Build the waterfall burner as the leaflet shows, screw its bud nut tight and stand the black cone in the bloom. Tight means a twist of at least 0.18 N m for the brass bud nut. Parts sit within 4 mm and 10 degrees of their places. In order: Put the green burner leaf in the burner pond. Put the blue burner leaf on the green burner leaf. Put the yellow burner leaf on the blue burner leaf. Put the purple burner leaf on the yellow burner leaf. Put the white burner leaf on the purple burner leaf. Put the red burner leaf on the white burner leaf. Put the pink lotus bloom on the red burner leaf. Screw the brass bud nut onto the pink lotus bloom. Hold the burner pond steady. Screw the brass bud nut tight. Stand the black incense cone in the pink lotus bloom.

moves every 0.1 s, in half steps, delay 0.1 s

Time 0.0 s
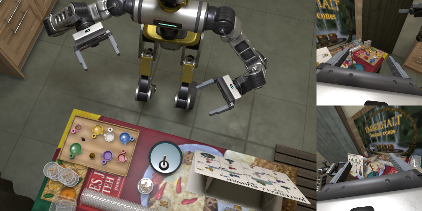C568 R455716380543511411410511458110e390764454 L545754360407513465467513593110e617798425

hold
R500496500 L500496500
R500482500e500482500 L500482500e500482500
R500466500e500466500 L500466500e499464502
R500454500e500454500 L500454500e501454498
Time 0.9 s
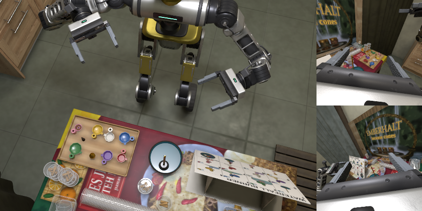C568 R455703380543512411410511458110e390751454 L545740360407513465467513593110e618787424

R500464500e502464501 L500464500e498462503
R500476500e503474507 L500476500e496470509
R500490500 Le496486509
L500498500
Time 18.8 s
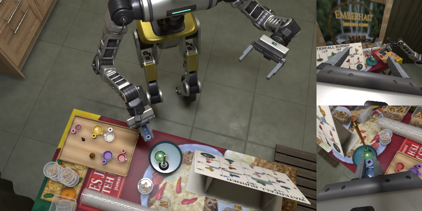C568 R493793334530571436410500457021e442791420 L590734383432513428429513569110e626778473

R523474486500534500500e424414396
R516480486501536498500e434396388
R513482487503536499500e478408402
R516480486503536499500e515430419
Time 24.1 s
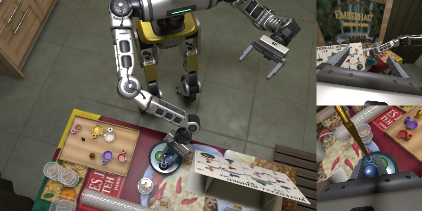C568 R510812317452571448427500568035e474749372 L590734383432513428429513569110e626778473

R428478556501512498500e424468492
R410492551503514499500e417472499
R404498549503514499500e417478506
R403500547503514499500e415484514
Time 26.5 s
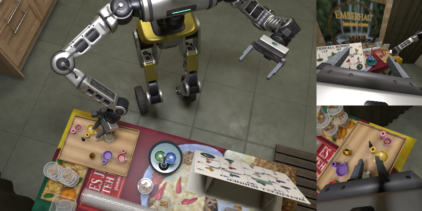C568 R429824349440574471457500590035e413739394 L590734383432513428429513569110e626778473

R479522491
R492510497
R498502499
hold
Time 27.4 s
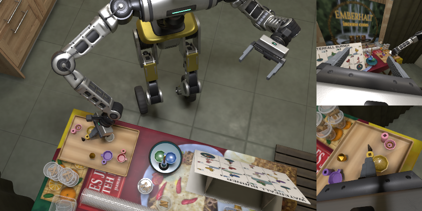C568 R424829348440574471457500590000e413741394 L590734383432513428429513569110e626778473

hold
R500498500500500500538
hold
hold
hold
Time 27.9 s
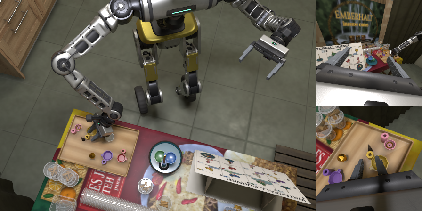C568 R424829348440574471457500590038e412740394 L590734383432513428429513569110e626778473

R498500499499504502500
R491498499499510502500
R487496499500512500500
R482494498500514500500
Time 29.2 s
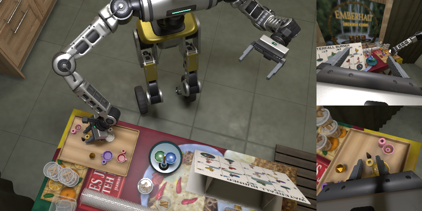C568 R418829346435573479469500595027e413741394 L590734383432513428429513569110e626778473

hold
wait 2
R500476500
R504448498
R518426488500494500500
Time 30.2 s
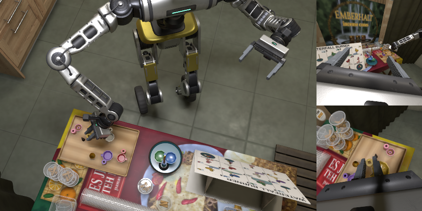C568 R426811341438574474462500593021e411734394 L590734383432513428429513569110e626778473

R577440447500478500500
R581440452500478500500
R585444457500476500500
R588448460500476500500
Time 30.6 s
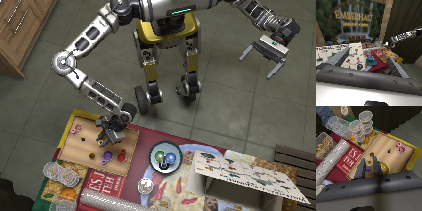C568 R443797330442573465448500585021e418732386 L590734383432513428429513569110e626778473

R592448462498476499500e543482466
R594452468498474499500e545478467
R597454472500472500500e552480467
R601458480500472500500e549484472
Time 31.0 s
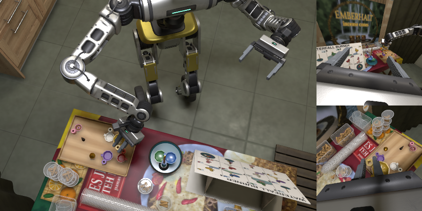C568 R463786322450573454432500574021e428728378 L590734383432513428429513569110e626778473

R604462487500472500500e553482473
R606470495500470500500
R609474501500470500500
R608478506500470500500
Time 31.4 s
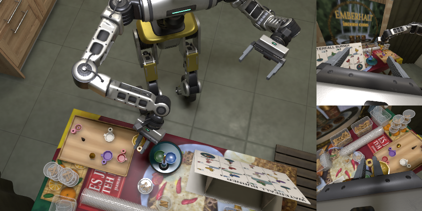C568 R486778319461573444418500557021e441724372 L590734383432513428429513569110e626778473

R603480510498470499500
R582486513499476497500
R556492510501484498500
R528498504500492500500
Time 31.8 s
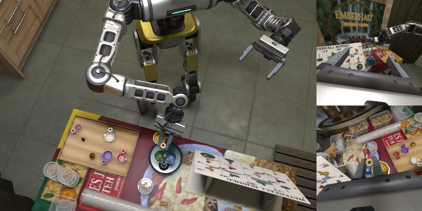C568 R508773321474573437408500539021e452723369 L590734383432513428429513569110e626778473

hold
hold
hold
hold
R494500484
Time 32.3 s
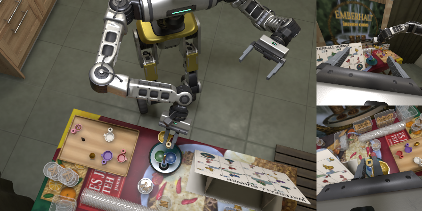C568 R512773321476573436406500535021e454723369 L590734383432513428429513569110e626778473

R486500467502502501500
R485502461
R487504465
R491508477
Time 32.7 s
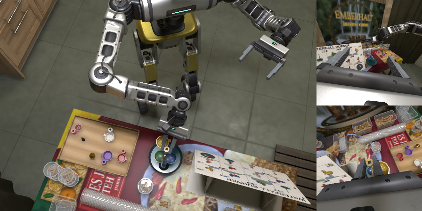C568 R509773315475574437407499536021e454723369 L590734383432513428429513569110e626778473

R497514491
R499518497
R500520500
R500522500e503504499
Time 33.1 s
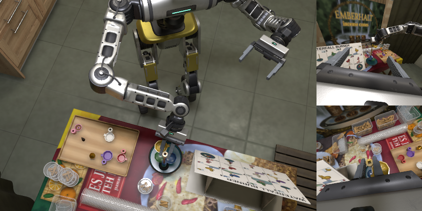C568 R508776312475574437407499536021e454725369 L590734383432513428429513569110e626778473

R500526500
R500538500
R502558501
R500578500
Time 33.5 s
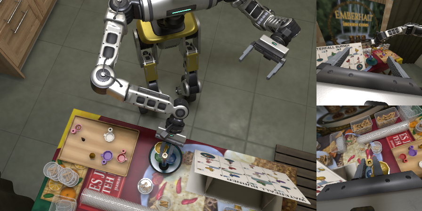C568 R508783312475574437407500536021e455727369 L590734383432513428429513569110e626778473

R500590500
R500592500
R499582502
R499558502
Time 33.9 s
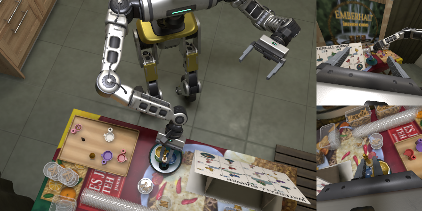C568 R508801312475574437407499536021e458737369 L590734383432513428429513569110e626778473

R500536500
R500516500e506500499
R500504500
hold
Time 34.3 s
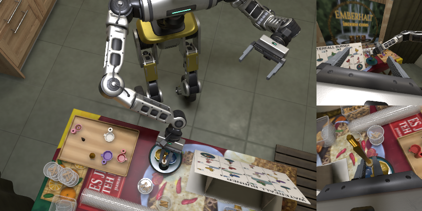C568 R508810312475573437407500536021e460741370 L590734383432513428429513569110e626778473

hold
R500502500501500498514
hold
hold
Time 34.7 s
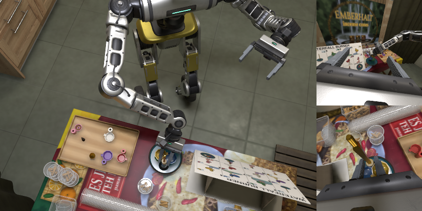C568 R508811312476574437407500536035e460741370 L590734383432513428429513569110e626778473

hold
R502490508
R507472522
R498460539499496502500
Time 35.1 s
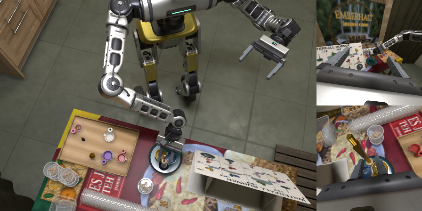C568 R508809314476574437407500536035e459741370 L590734383432513428429513569110e626778473

R476456556499488502500
R445464555500482500500
R420482543498476499500
R408496524497470501500
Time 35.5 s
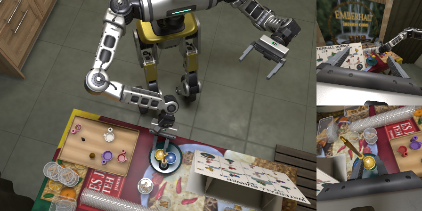C568 R501801325482573434403500526035e447735371 L590734383432513428429513569110e626778473

R403500499499468502500e388474556
R406502472499470502500e405474558
R413506453498472499500
R414508444498472499500
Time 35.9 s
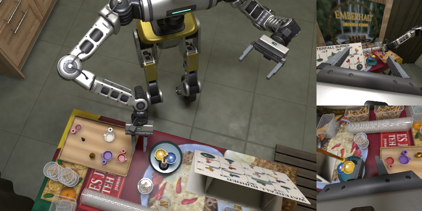C568 R480801322498572431400500503035e423730382 L590734383432513428429513569110e626778473

R414510444497472501500
R412516459497472501500
R409522482498470499500
R410528511498470499500
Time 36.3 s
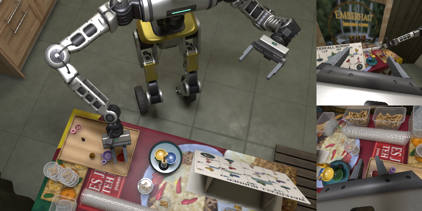C568 R461804312513571431402500481035e411729393 L590734383432513428429513569110e626778473

R417532537498474499500
R425540549498476499500e465508561
R434550550498478499500
R450554537498484499500
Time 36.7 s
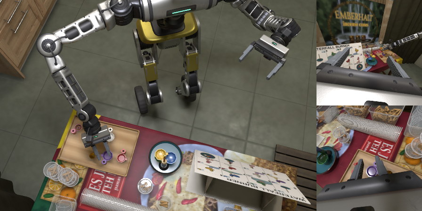C568 R443812320527570434407500463035e402729406 L590734383432513428429513569110e626778473

R478550512500490500500
R497538501
hold
hold
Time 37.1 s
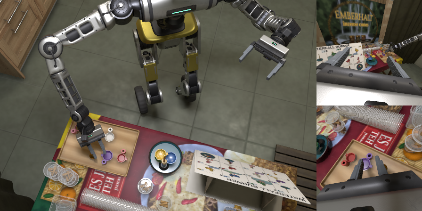C568 R438822323531570436410500456035e402733407 L590734382432513428429513569110e626778473

hold
hold
R509520482
R517536463
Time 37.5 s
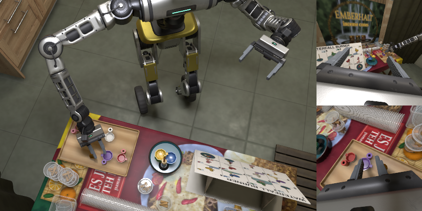C568 R438822323531570436410500457035e402733407 L590734383432513428429513569110e626778473

R518538464
R513524473
R506514487
hold
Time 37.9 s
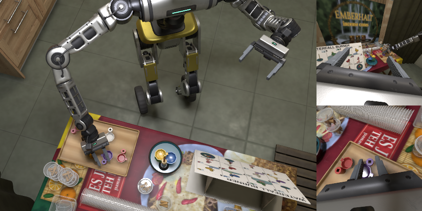C568 R442829316531570436410500457035e408739400 L590734383432513428429513569110e626778473

hold
R499498502500500500466
hold
R500500500
hold
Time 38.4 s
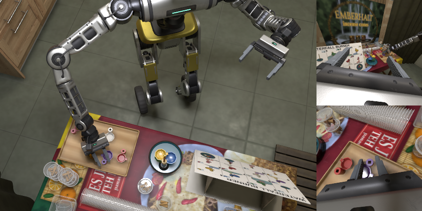C568 R442829316531570436410500457035e408739400 L590734383432513428429513569110e626778473

hold
hold
hold
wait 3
R501476498
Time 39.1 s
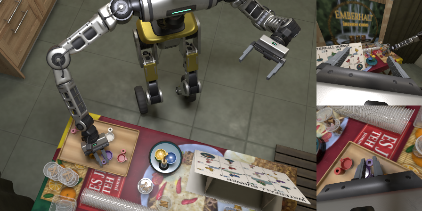C568 R442829316531570436410500457021e408740400 L590734383432513428429513569110e626778473

R503448499
R517426506500504500500
R538416511500508500500
R558422516500512500500
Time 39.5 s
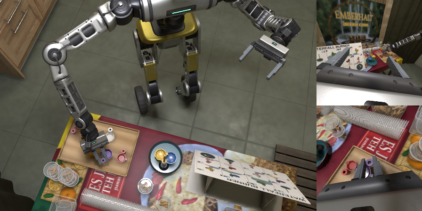C568 R444819316530570435409500458021e405732401 L590734382432513428429513569110e626778473

R573432519500516500500
R580436516500518500500
R584436514500518500500
R585438512498518499500
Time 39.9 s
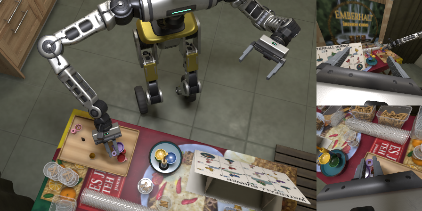C568 R459803320522570432405500468021e403731404 L590734383432513428429513569110e626778473

R584440509500518500500e529498455
R587444506500518500500e543496442
R589446506500520500500e559496431
R592448502500520500500
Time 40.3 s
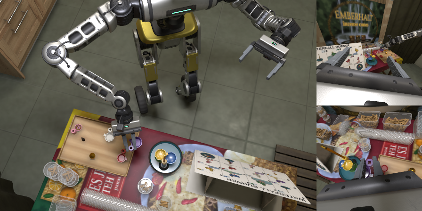C568 R478790322513570430402500482021e410731395 L590734383432513428429513569110e626778473

R591450499500520500500
R590454497500520500500
R587456494500518500500
R570464495500514500500e579484456
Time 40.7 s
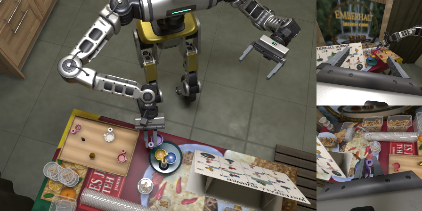C568 R498779323502570428400500497021e427730379 L590734383432513428429513569110e626778473

R547476497500510500500e559484472
R523488498e529496488
R508496498500502500500
R500502500
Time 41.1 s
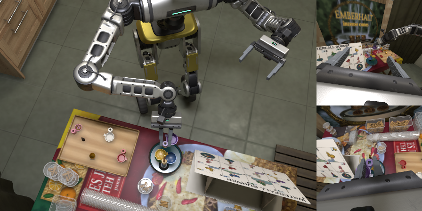C568 R509773322496570429400500505021e440728373 L590734383432513428429513569110e626778473

hold
hold
hold
R498500482
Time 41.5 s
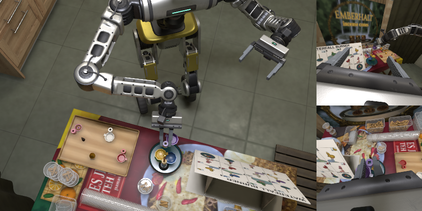C568 R509773322496570428400500506021e440728372 L590734383432513428429513569110e626778473

R498500463
R498502458
R500504464
R499508476
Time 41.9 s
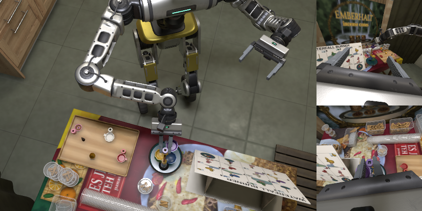C568 R509773315496570429400500506021e441728372 L590734383432513428429513569110e626778473

R499512490
R499516497
R500520500
R500522500
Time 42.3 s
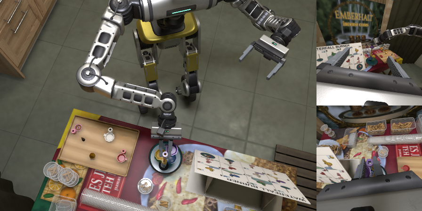C568 R509776312496570429400500506021e442730372 L590734383432513428429513569110e626778473

R500526500
R500536500
R500546500
R500562500e506526502
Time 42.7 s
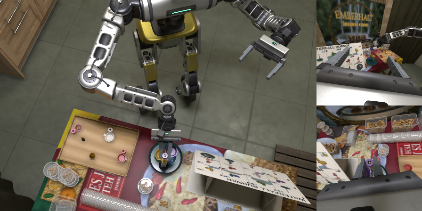C568 R509784312496570429400500506021e443733372 L590734383432513428429513569110e626778473

R500576500e509526501
R500574500e511530502
R500562500
R500544500
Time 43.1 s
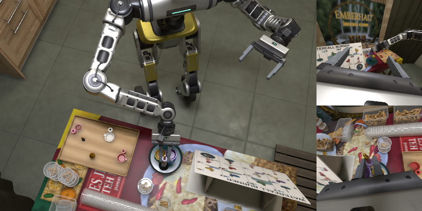C568 R509799312496570429400500506021e445739372 L590734383432513428429513569110e626778473

R500528500
R500512500
hold
hold
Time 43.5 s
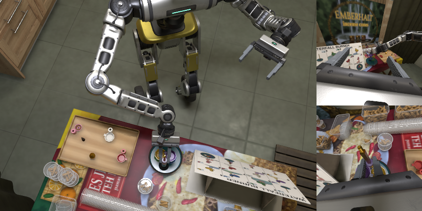C568 R509804312496570428400500506021e446742373 L590734383432513428429513569110e626778473

R500502500500500500514
hold
R500502500
hold
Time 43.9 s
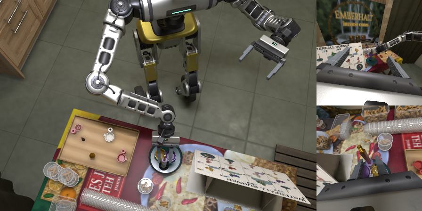C568 R509804312496570428400500506035e446743373 L590734383432513428429513569110e626778473

R500496504
R501482517
R498466532500498500500
R486456536503488499500
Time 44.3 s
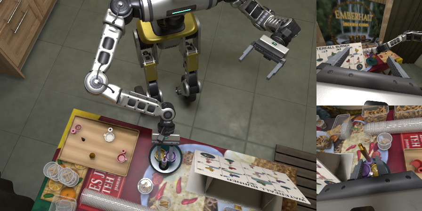C568 R509802315496570428400500505035e445742373 L590734383432513428429513569110e626778473

R470456531504476500500
R458468513504468500500
R453480498504464500500
R451488495506462502500
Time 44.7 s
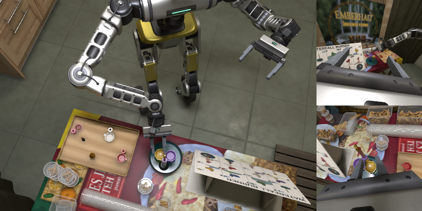C568 R502794320510572431401500486035e432736377 L590734383432513428429513569110e626778473

R452492497506462502500e438468541
R451496502506464502500
R451498506506464502500
R449504512505462503500
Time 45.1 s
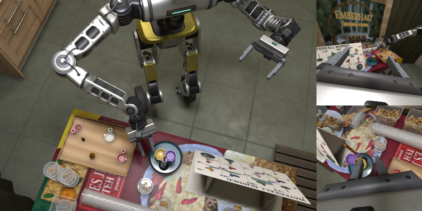C568 R491792320527575440409500459035e418730386 L590734383432513428429513569110e626778473

R450506515503462502500
R449508519503462502500
R447510523505462503500
R448512526504462505500
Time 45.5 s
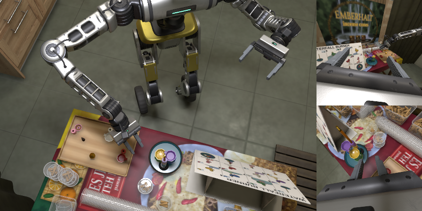C568 R480793324542577452424500435035e409727396 L590734383432513428429513569110e626778473

R448514528504462505500
R448518533504462505500
R448518536502462504500
R448522540502460504500
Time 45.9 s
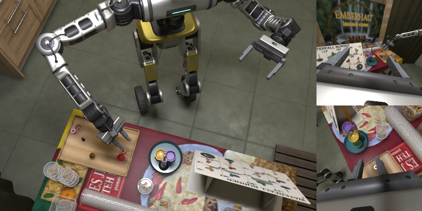C568 R468797330550580467445500416035e403727404 L590734383432513428429513569110e626778473

R447524542502460504500
R446528546501462506500
R445532552501462506500
R442536556501462506500
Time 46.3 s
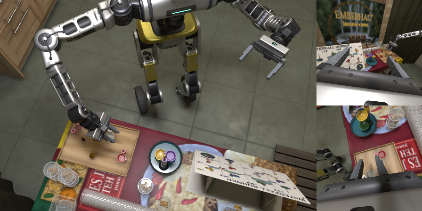C568 R456802340555582483471500404035e401728409 L590734383432513428429513569110e626778473

R444540557501462506500
R449550557501464506500
R456556550501468506500
R475556531500480504500
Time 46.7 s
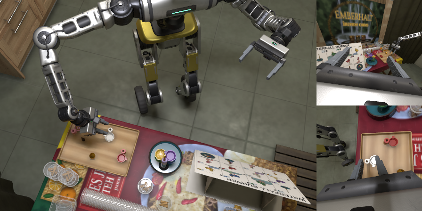C568 R444812352554584499498500400035e399729413 L590734383432513428429513569110e626778473

R496548514499490502500
R502528504
hold
hold
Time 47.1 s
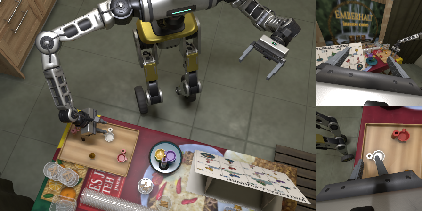C568 R442820355553585503506500400035e400731410 L590734383432513428429513569110e626778473

hold
R514522500
R528544501502502501500e516514472
R528546501e518512469
R519534500
